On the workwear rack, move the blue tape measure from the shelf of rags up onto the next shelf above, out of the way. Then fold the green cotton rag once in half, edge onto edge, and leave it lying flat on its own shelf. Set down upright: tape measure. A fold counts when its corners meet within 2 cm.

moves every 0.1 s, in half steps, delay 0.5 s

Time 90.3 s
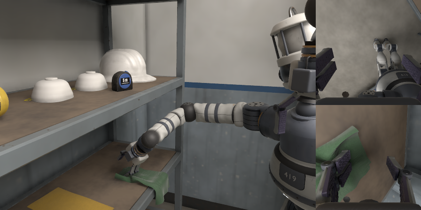C513 R464624503449572548449430550072e533570527 L567539356500600500460500592120e625511337

R555502486
R553502487
R547502488
R537504490
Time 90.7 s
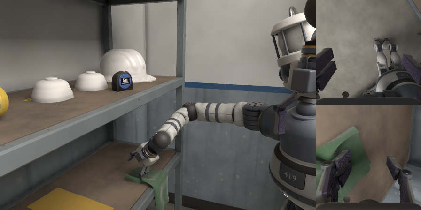C513 R474624501450572548449430550072e536570531 L567539356500600500460500592120e625510337

R524504494
hold
hold
hold
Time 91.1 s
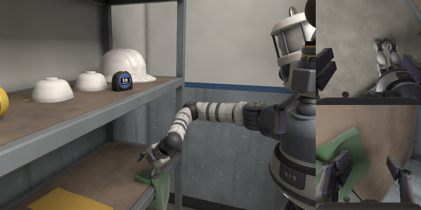C513 R485624498450572548449430550072e537570533 L567539356500600500460500592120e625510337

hold
hold
hold
hold
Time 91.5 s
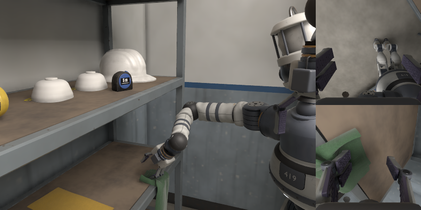C513 R489624497450572548449431550072e537570533 L567539356500600500461500592120e625510337

hold
hold
hold
hold
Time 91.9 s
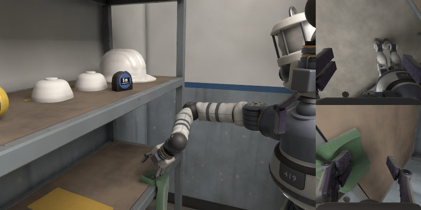C513 R489624497450572548449431550072e537570533 L567539356500600500460500592120e625510337

hold
hold
hold
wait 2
R487502506
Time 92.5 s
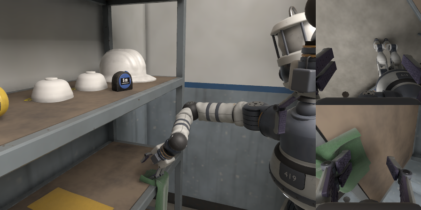C513 R489624497450572548449431550072e537570533 L567539356500600500460500592120e625510337

R473502512
R458502519
R452502521
R449502523e500506500
R447502523
R447502523
R447502523
R444502522
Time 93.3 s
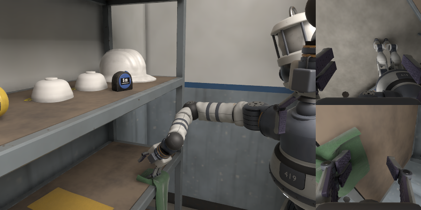C513 R485624499451572548448431550072e537570533 L567539356500600500460500592120e625510337

R442502523
R440502527
R438502528
R440502527
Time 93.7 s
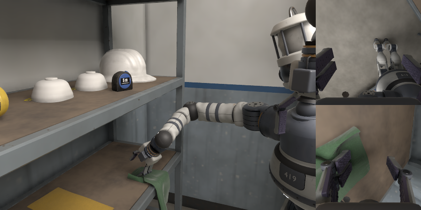C513 R475624503451573548448431551072e537570532 L567539356500600500460500592120e625511337

R439502525
R439502525
R437502526
R438502528
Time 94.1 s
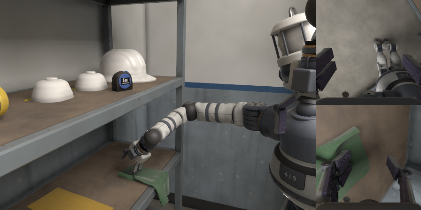C513 R465624507451573548448431551072e535570530 L567539356500600500460500592120e625511337

R437500526e482512464
R439500525
R441502524
R444502522
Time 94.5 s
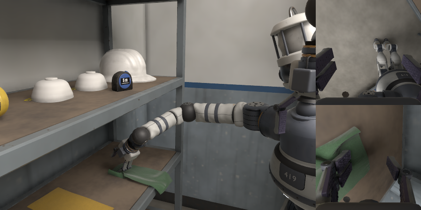C513 R452624512451573548448431551072e532570526 L567539356500600500460500592120e625511337

R452502519
R470502511
hold
R496502502
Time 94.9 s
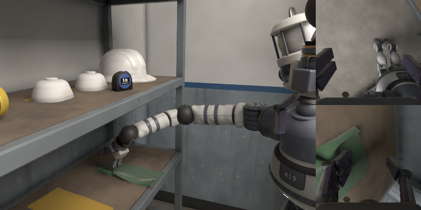C513 R440624517451573548448431551072e528571518 L567539356500600500460500592120e625511337

hold
hold
R500488500
R502474499
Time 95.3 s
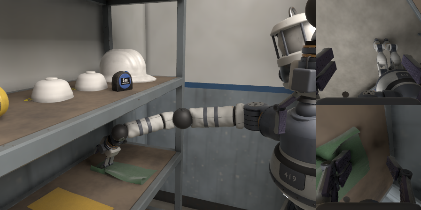C513 R432624521451573548448431551072e525572508 L567539356500600500460500592120e625511337

R506456499
R512446497500500500504
R530450493499498498500
R551460491497496497513
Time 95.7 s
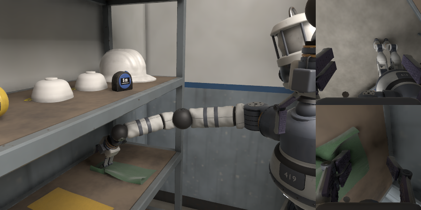C513 R431624521451572548448431550072e525572508 L567539356500600500460500592120e625511337

R578476489495494493500e541490583
R598484485494494492521
R612488481493492490500
R616492481491492489507
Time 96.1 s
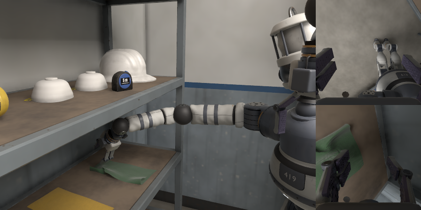C513 R433615520450572548448431550073e526568512 L567539356500600500460500592120e625511337

R616494481490492487500
R616498479490494487506
R615500478492494486500
R617502477491494484506
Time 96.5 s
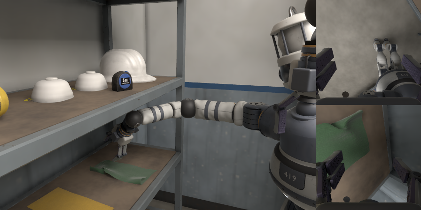C513 R448610518450575544444434550094e533565527 L567539356500600500460500592120e625510337

R617502477491492484500
R615502478491492484505
R607502479492494486500
R594502480493496488500
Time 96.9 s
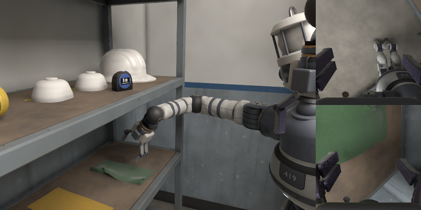C513 R471609514453580536437440550107e544563540 L567539356500600500461500592120e625510337

R574502485493496490500
R552502490496496491500
R528502494
R512502497
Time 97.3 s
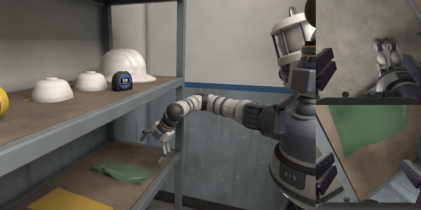C513 R493609509457586529430448549118e554563548 L567539356500600500460500592120e625510337

hold
R500500500499500498500
hold
hold
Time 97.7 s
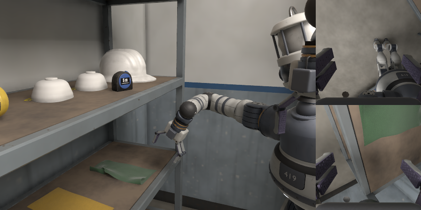C513 R507609507461589525426453549118e560563552 L567539356500600500460500592120e625510337

hold
hold
hold
hold
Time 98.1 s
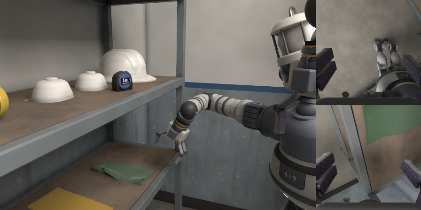C513 R507609507462589525426454549118e560563552 L567539356500600500461500592120e625510337

hold
hold
hold
hold
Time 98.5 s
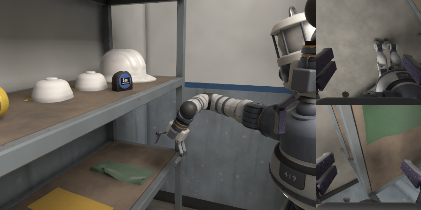C513 R507609507462589525426455549118e560563552 L567539356500600500460500592120e625510337

hold
hold
hold
hold
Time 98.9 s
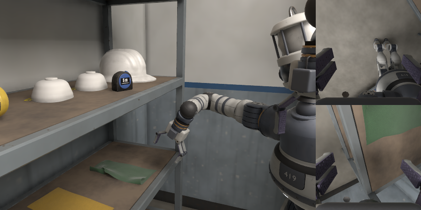C513 R507609507462589525426455549118e560563552 L567539356500600500460500592120e625510337

done
